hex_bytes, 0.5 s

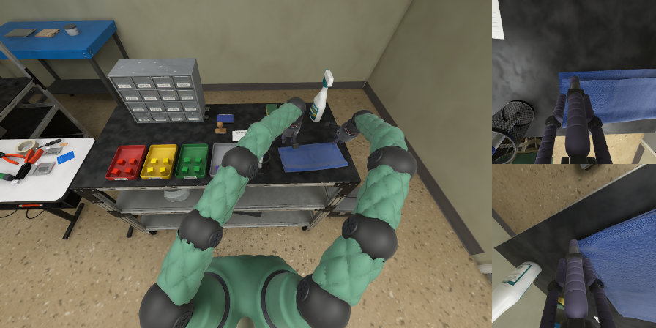R 477 745 672, 4 93 38, 12 37 -92, 34. L 202 694 637, 8 97 25, 81 -21 55, 32. Camera 790, 0 82 57, 100 0 0

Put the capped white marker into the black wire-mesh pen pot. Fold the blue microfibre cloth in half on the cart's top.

7F38498AF800800800AB98027FC802800800800AF4
